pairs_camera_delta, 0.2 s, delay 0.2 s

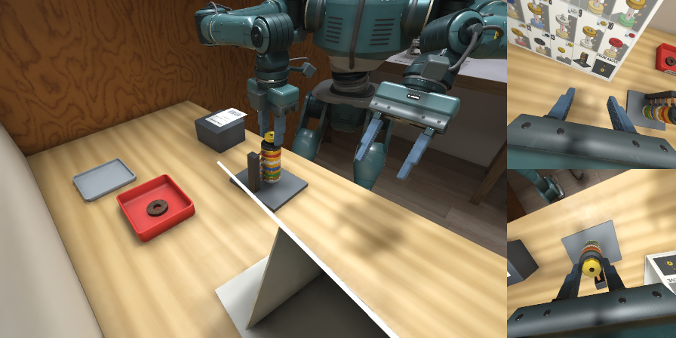R 41 -77 583, 3 79 62, 60 48 -64, 39. L 213 -10 423, -39 90 20, -69 -43 58, 60. Base. Camera 443, -3 -79 -62

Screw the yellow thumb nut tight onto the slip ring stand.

R: position x=+0 y=-1 z=-1 rotation rx=-1.6 ry=-41.3 rz=-32.3 | base forward=+0 left=+0 turn_left=+0.0
